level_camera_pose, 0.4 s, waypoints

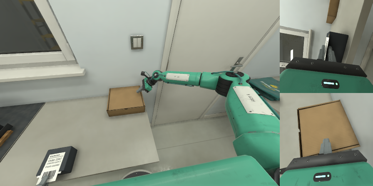R -13 508 561, -69 72 3, -6 -9 99, 0. L -419 572 39, 10 1 99, 1 100 -1, 11. Base. Camera 647, 0 68 73, 100 0 0
R497627390431572503494491599000 L395643260510501599501600499011 B500500500

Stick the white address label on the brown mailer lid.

R497627390431572503494491599003 L395643258
